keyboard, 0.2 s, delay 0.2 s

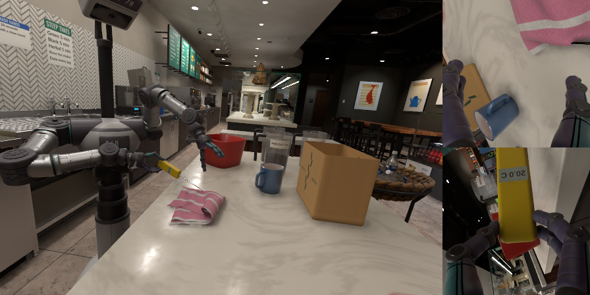R -204 241 713, 95 20 26, -24 96 13, 26, tips 0 -18 96, 8 19 96, -8 20 96. L -14 195 628, 47 74 -48, -52 67 52, 83, tips 0 50 96, 8 -49 96, -8 -49 97. Camera 1176, 2 22 97, 100 -8 0

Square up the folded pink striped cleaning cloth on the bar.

R> x15 L> f1 s4
